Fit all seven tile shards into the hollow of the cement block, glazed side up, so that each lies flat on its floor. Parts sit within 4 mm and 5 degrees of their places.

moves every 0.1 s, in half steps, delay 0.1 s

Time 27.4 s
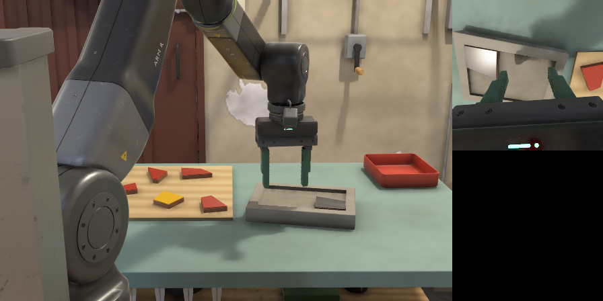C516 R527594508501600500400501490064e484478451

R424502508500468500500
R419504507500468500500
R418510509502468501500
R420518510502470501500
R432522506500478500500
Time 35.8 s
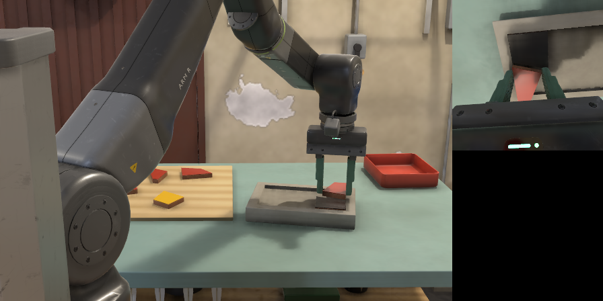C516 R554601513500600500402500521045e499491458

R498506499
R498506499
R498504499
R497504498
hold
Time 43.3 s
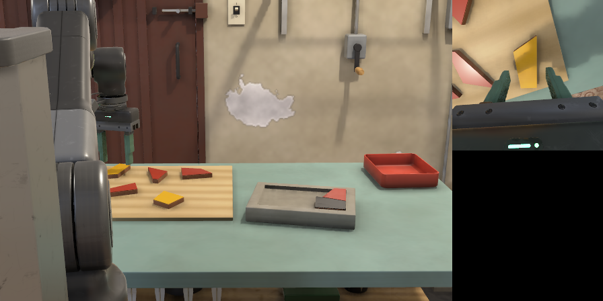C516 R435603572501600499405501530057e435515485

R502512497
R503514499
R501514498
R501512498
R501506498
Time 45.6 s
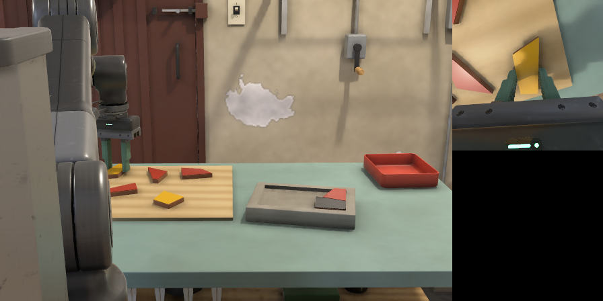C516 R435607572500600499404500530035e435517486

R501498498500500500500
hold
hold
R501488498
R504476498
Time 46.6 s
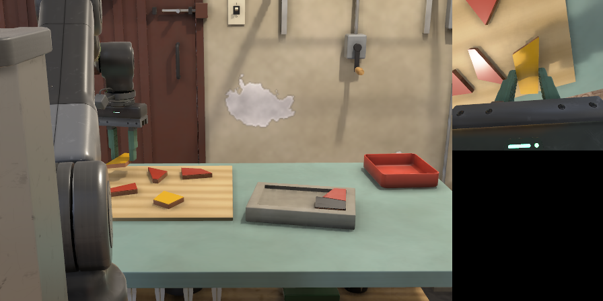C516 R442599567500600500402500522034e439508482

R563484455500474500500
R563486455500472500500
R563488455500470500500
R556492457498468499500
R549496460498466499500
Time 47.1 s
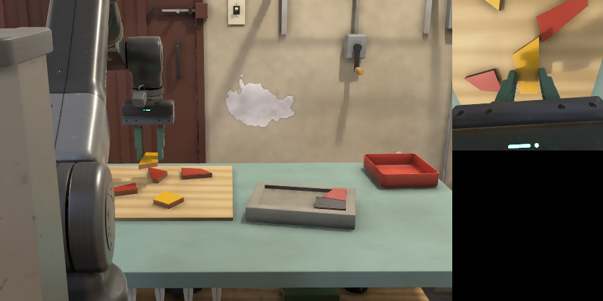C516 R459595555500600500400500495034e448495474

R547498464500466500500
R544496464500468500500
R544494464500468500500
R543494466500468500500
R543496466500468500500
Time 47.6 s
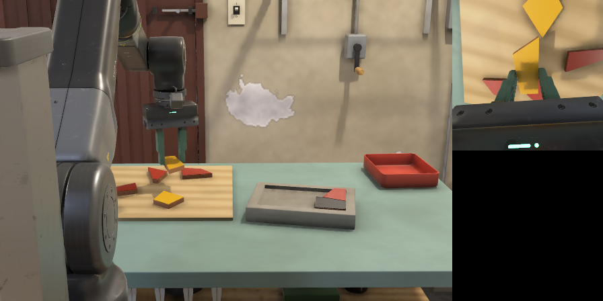C516 R472595546500600500407500464034e454489469

R543496466501468498500
R545498467501468498500
R544498469498468499500
R546496470498468499500
R546498465500466500500
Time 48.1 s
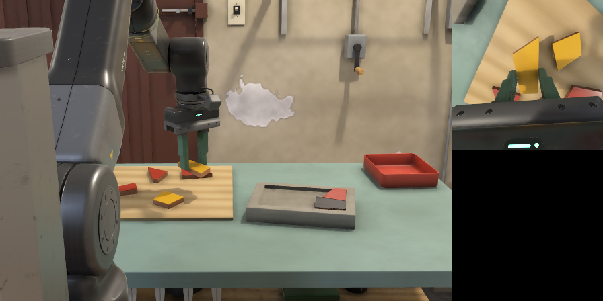C516 R484594538500600500422500437034e460485465

R547498464500466500500
R547498464500468500500
R550500463500468500500
R551500461500468500500
R552500460500468500500
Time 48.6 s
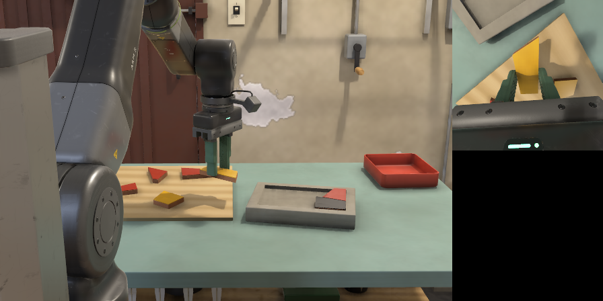C516 R498595528500600500446500416034e467481461

R555500459501468498500
R560500455499468497500
R560502451498468499500
R559504452500470500500
R558506454500474500500
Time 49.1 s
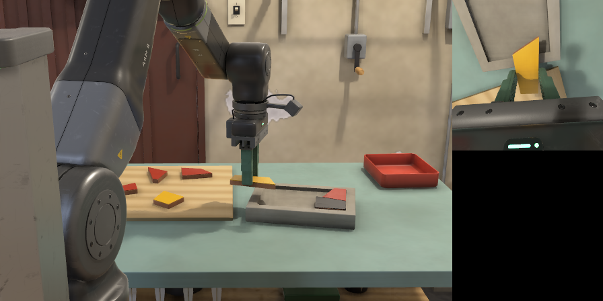C516 R514596517500600500474500403034e475479456

R549510460500484500500
R538514467
R526516479
R515514488
R506508494
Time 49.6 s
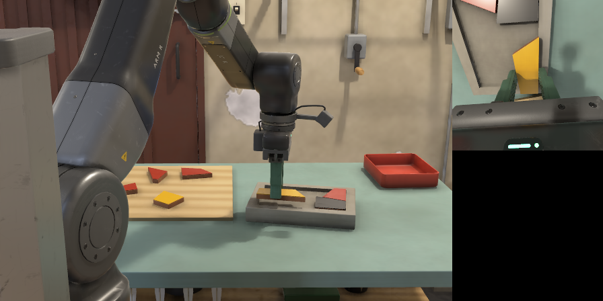C516 R525600509500600500484500401034e483479453

R500502496
hold
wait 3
R496498500
hold
R496498500
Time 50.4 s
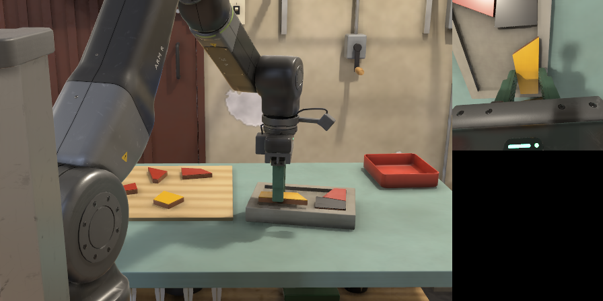C516 R526600508500600500484500401034e483480454

hold
hold
hold
R498498499500498500500
R497500501
R499502502
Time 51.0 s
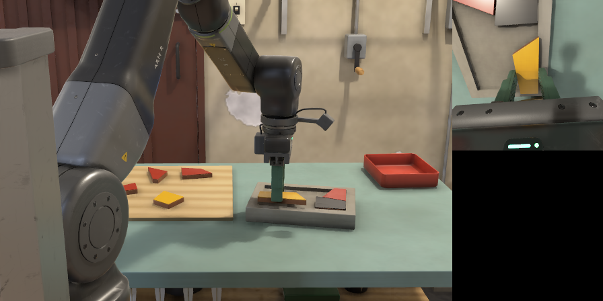C516 R526600509500600500484500401034e483480454

R499502502
R500504500
R498504499
R498506499
R497506498
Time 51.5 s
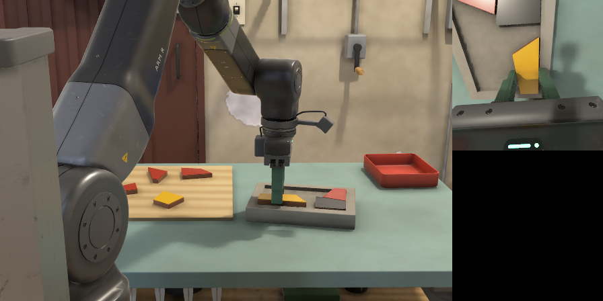C516 R526602509500600500484500401034e484481455

R497504498
hold
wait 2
R498498496
hold
R498498496
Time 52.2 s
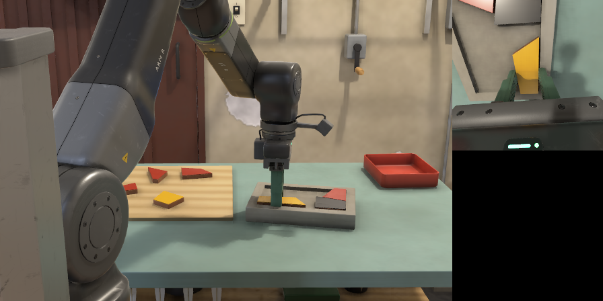C516 R525603509500600500484500401034e484481456

hold
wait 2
R498498499501500498514
R498498499501500498507
R498498499500500500500
hold
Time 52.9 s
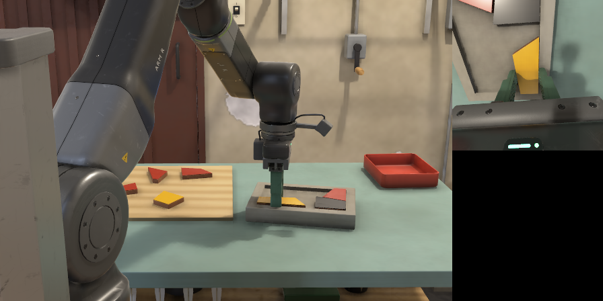C516 R525603509501600500484500401040e484481455

R499498497
hold
hold
hold
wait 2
R496486500500500500539
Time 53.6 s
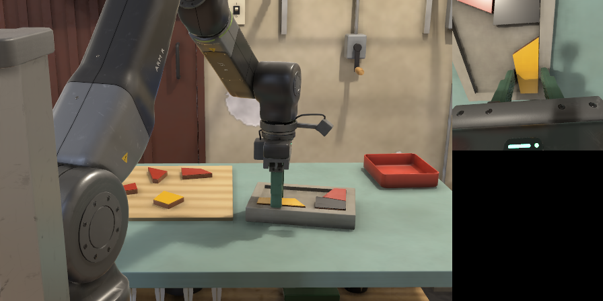C516 R525603509500600500484500401041e484481455

R493476503
R487472513500504500500
R477474528500508500500
R465478544500512500500
R456484553500516500500
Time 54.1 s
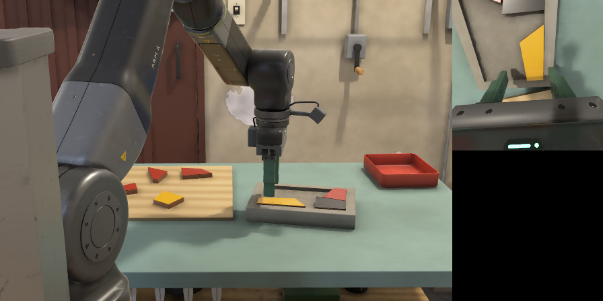C516 R522597513500600500480500402075e481480455

R453488558500520500500
R452490560500524500500
R450492558500528500500
R450494556502528501500
R453494555503530499500
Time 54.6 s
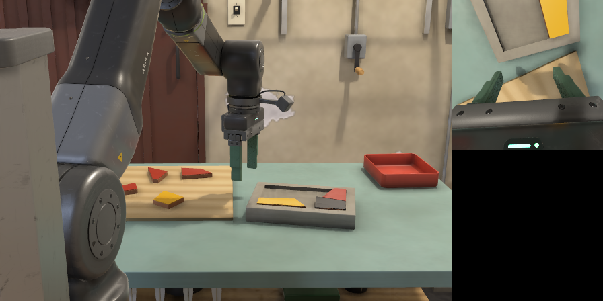C516 R509595530500600499459499409080e474483461

R453496555501530498500
R450498556500530500500
R450500556500528500500
R452504557502528501500
R453508558502526501500
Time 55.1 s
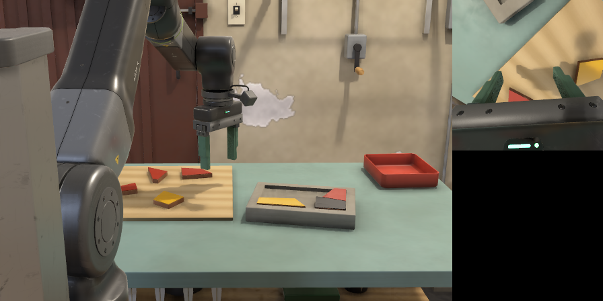C516 R495595545501600499435500424080e467490469

R455512559500524500500
R455514559500520500500
R461518549502514501500
R469518537502508501500
R477518525
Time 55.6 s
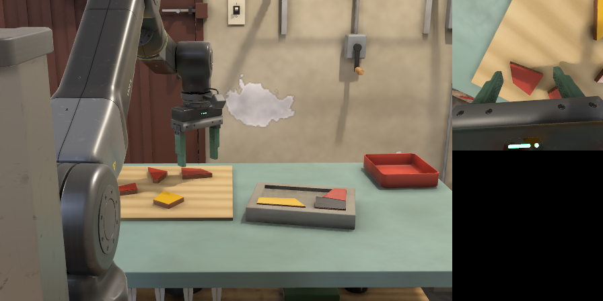C516 R484599560500600499422500437080e461501479

R486516515
R494508506
hold
hold
hold
hold
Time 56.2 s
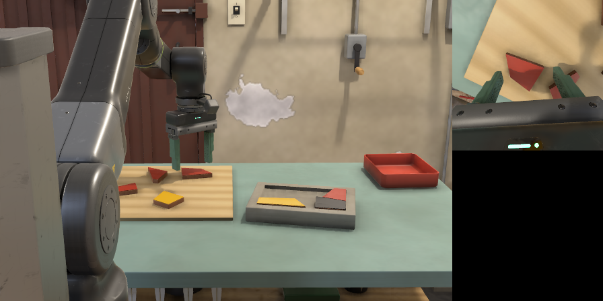C516 R481602564500600500422500438080e460506482

hold
R502498497
hold
R501498498
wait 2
R498504499
R500510500
R500516500501502498500
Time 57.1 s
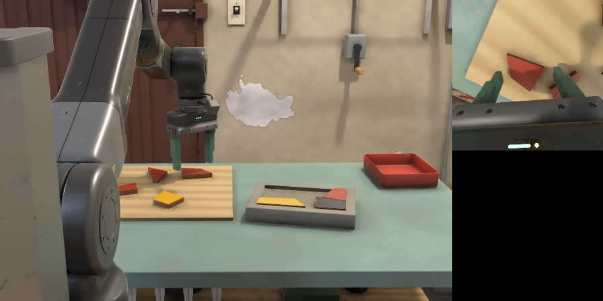C516 R481602564500600500422500438080e460506482

R500516500
R498514499
R498510499
R499508497
R501506498
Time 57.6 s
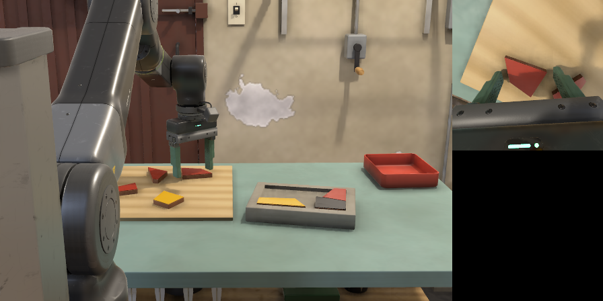C516 R481607564501600500421501438080e460508483

hold
hold
hold
R499496497500500500494
hold
R499496497
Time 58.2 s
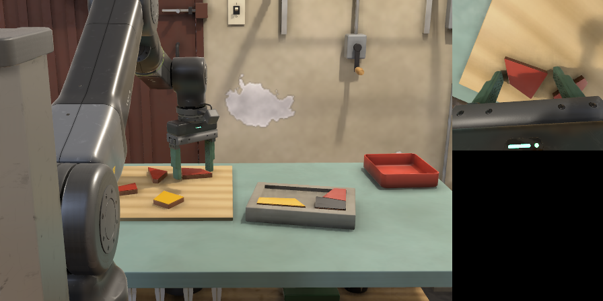C516 R482607564501600500421501438079e460509483

R499496497500500500494
hold
R498498499500500500494
hold
R501500498500500500494
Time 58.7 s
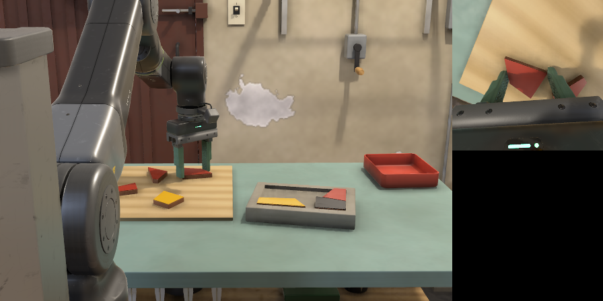C516 R481607564501600500421500438063e460508483

R501500498
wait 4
R501490498
R502480497
R508466491
R515460484500502500500
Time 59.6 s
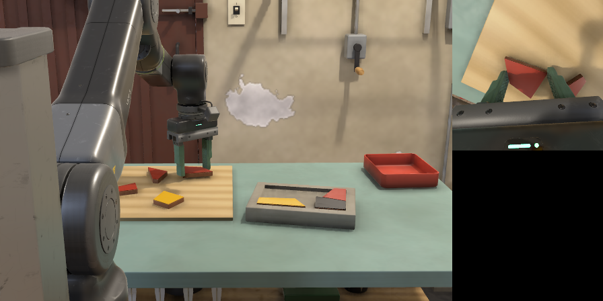C516 R482605564501600500421500438062e460508483

R529460469500506500500
R541470455500508500500
R545476448500510500500
R546484447500510500500
R546490444500512500500
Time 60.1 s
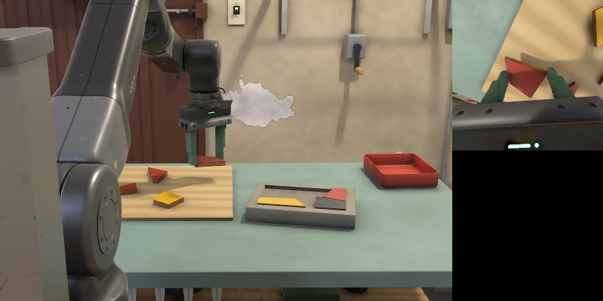C516 R491597555501600500418500443062e464498476

R546492444500514500500
R546494444500514500500
R546496444498514499500
R547496445498512499500
R549496446500512500500
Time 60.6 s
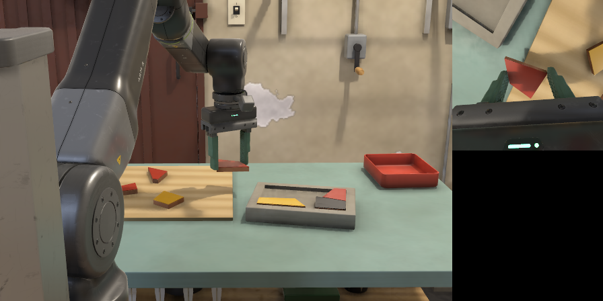C516 R504595540500600500411500454062e471489468

R548498448500512500500
R546500447500512500500
R546504447500510500500
R545508445500508500500
R538512453500506500500
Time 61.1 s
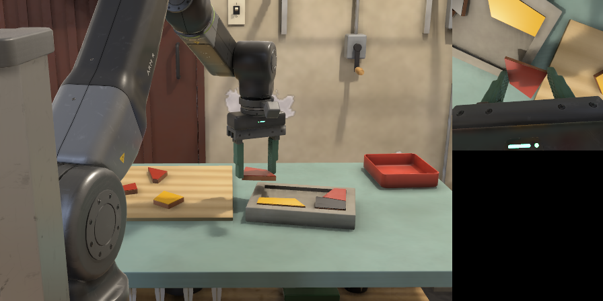C516 R517596526500600500407500464062e478484461

R530512465500504500500
R520512477
R509510487
R503506492
R502504497
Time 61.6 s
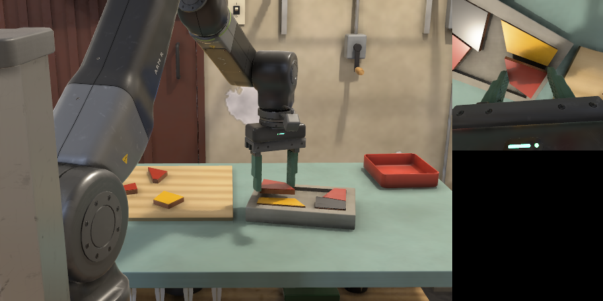C516 R525600518500600500406500467062e483483458

hold
R498500499
hold
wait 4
R497496498
hold
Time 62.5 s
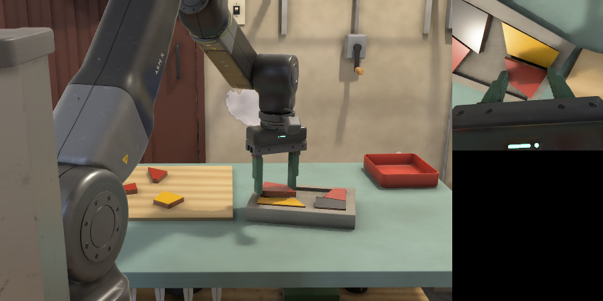C516 R525601517500600500406500467062e483484459

R497496498
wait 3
R498500499
R498502499
R497502498501502498500
R498504496
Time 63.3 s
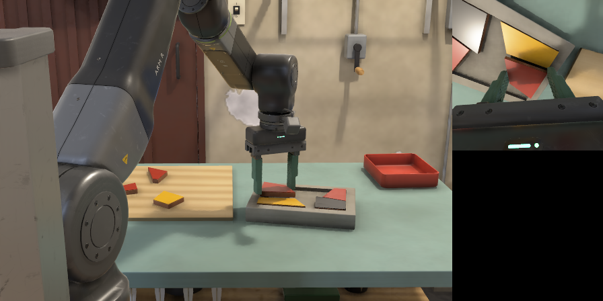C516 R525601517500600500406500467062e483484459

R498504496500500500500
hold
R497500498
R497502498
hold
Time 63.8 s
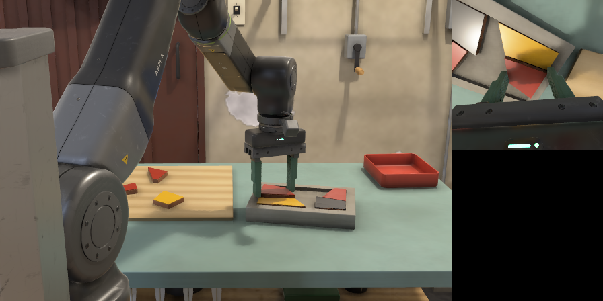C516 R524602517500600500405500467062e483484459

hold
hold
R498498496500502500514
R498498496500502500507
R498498499
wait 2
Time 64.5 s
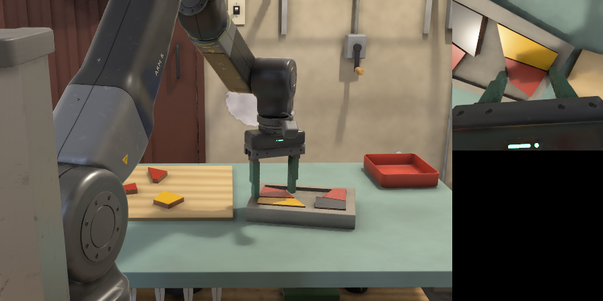C516 R524602517500600500405500468076e483484459

hold
hold
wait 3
R498486499500500500494
R493474503
R480472513
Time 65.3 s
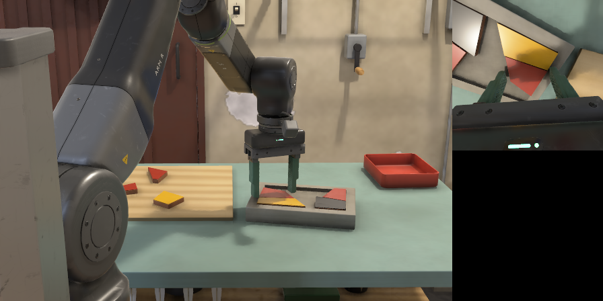C516 R524601517500600500405500468069e483484459

R462474526
R446478539500500500494
R435484546500502500500
R433492549
R433496549501502498500
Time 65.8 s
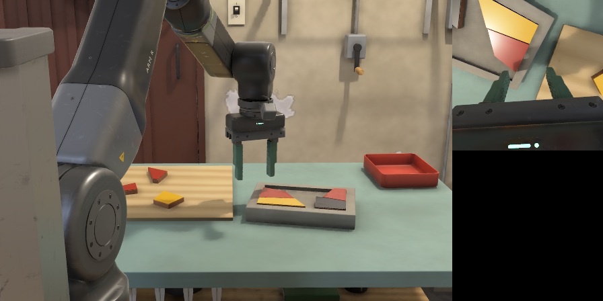C516 R513595525500600500405500469058e476483460

R431496551
R430496550500502500500
R430496550500504500500
R431496548502504501500
R431500548
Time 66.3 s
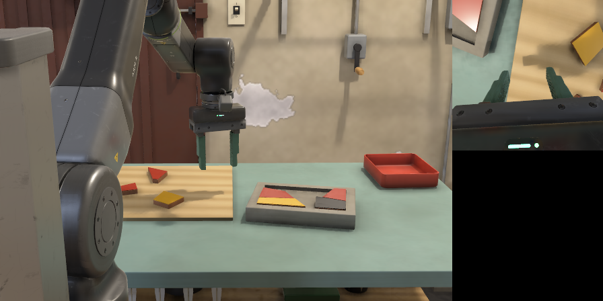C516 R494595540501600499404501471058e466487467

R433502549500502500500
R433508549500504500500
R433510549
R434512550502502501500
R434512550
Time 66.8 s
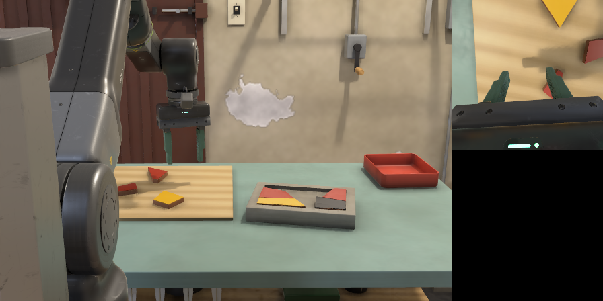C516 R475596554501600499404501473058e456495474

R444514543500502500500
R455514533
R473514520
R485514509
R493510503
